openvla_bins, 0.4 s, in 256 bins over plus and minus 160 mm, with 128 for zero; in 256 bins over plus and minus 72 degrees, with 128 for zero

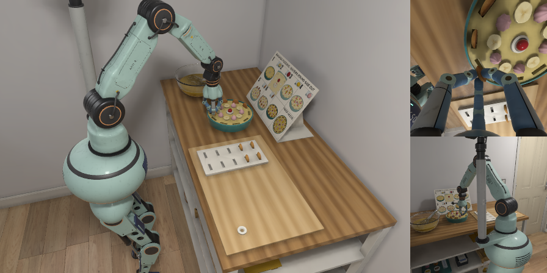R 39 -125 1455, 4 76 65, 88 28 -38, 8, tips 0 -11 146, 12 7 147, -10 6 146. Base. Camera 921, 0 -77 -63

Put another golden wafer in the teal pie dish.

128 130 130 128 128 128 0 128 128 128 128 128 128 128 128 128 128 128 128
